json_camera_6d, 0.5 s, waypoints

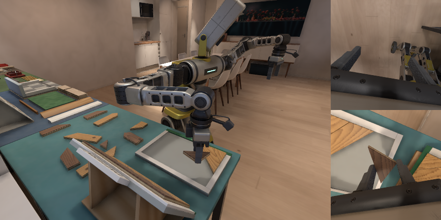R 111 153 594, 0 90 44, -7 44 -89, 48. L 671 -215 1068, 1 90 44, -75 29 -59, 110. Base. Camera 531, -1 -90 -44
{"right": {"position": [0.111, 0.153, 0.594], "rotation": [0.997, 0.031, -0.068, -0.075, 0.441, -0.894], "gripper": 0.048}, "left": {"position": [0.671, -0.215, 1.068], "rotation": [0.657, 0.324, -0.681, -0.754, 0.294, -0.588], "gripper": 0.110}, "base": [0.000, 0.000, 0.000]}

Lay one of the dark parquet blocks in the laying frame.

{"right": {"position": [0.131, 0.222, 0.618], "rotation": [0.990, -0.069, 0.127, 0.144, 0.429, -0.892], "gripper": 0.044}, "left": {"position": [0.671, -0.215, 1.068], "rotation": [0.657, 0.324, -0.680, -0.753, 0.294, -0.588], "gripper": 0.110}, "base": [0.000, 0.000, 0.000]}
